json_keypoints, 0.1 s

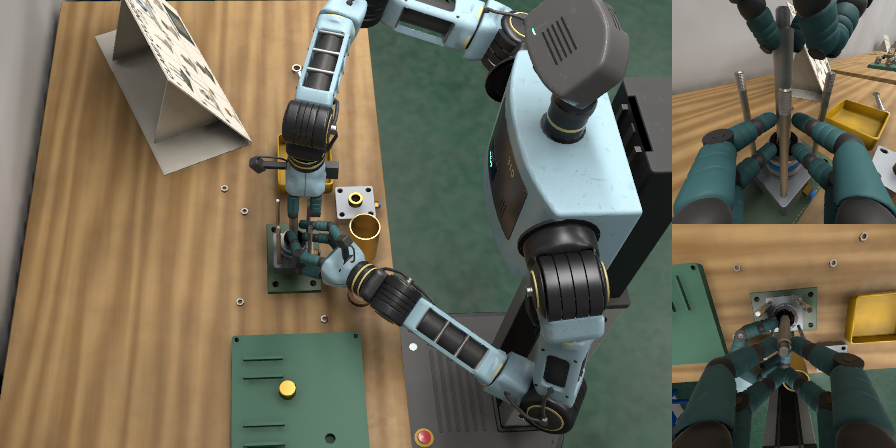R 439 -24 188, 0 0 -100, -8 -100 0, 9, tips 18 -12 130, 19 13 131, -19 5 130, -19 -5 130. L 444 -14 98, 70 -70 -18, -71 -71 0, 13, tips 18 15 131, 19 -15 131, -19 -15 131, -19 16 131. Base. Camera 497 816 1447, -7 -54 -84, -100 6 5
{"right": {"points": [438.7, -23.9, 307.6, 440.2, -9.5, 187.6, 437.9, -38.0, 187.6], "thumb": [18.4, -12.2, 130.0], "index": [18.6, 12.6, 130.6], "middle": [-18.6, 4.7, 130.1], "ring": [-18.6, -4.6, 130.1]}, "left": {"points": [360.8, 69.4, 118.7, 432.6, -25.9, 97.6, 456.1, -2.3, 97.6], "thumb": [18.5, 14.9, 131.1], "index": [18.6, -14.6, 131.2], "middle": [-18.6, -15.5, 131.4], "ring": [-18.6, 15.6, 131.2]}, "base": [0.0, 0.0, 0.000]}

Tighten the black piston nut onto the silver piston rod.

{"right": {"points": [439.8, -35.5, 308.1, 434.4, -26.8, 188.1, 445.1, -43.7, 188.1], "thumb": [18.8, 13.0, 115.9], "index": [19.6, -26.3, 100.6], "middle": [-18.6, -30.8, 100.1], "ring": [-18.6, 31.0, 100.1]}, "left": {"points": [362.7, 67.2, 117.9, 434.3, -28.5, 97.3, 458.3, -4.5, 97.3], "thumb": [18.5, 15.4, 131.1], "index": [18.6, -15.0, 131.3], "middle": [-18.6, -13.8, 131.0], "ring": [-18.6, 11.1, 129.7]}}
